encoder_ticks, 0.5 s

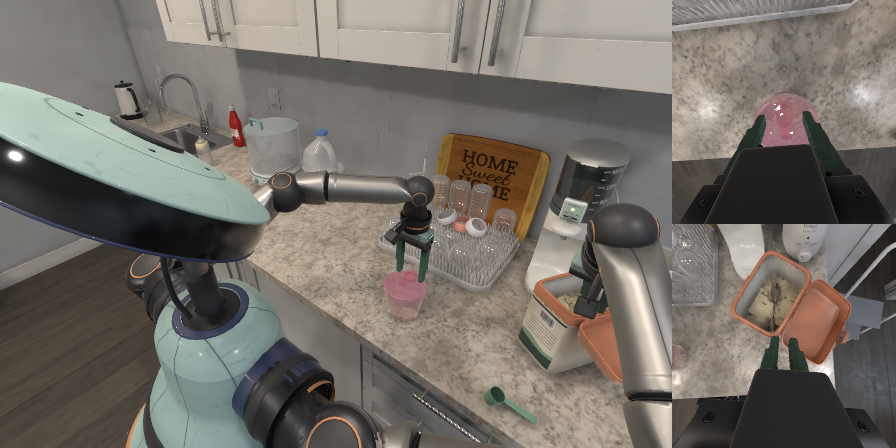R joints 112 65 -85 93 -94 92 -146, 515 -387 245, 45 -5 -89, -12 -99 -1, 13. L joints 107 -6 -106 51 113 -88 54, 514 -33 115, 1 1 -100, 0 -100 -1, 51. Torso joints 354. Camera -81 -368 719, 59 58 -56, 67 -74 -5
3325,2791,1082,3108,974,3098,391,13,3260,1984,846,2633,3332,1051,2662,51,354

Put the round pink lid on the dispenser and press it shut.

3325,2791,1082,3108,974,3097,390,13,3369,2041,885,2709,3393,974,2693,51,354
